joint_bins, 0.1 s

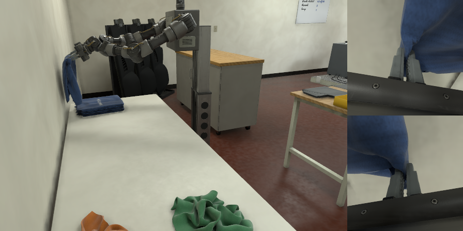R joints 67 6 -49 47 -15 -34 -36, 883 -87 1216, 88 20 -42, 41 9 91, 7. L joints 60 0 -47 56 11 -54 -49, 854 82 1213, 91 5 -42, -42 -4 -91, 6. Torso joints 940. Base. Camera 487 1887 1446, -18 -91 -36, -98 20 -2

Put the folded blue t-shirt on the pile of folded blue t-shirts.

128 126 127 123 130 132 127 11 127 127 127 125 129 131 129 15 128 128 128 128
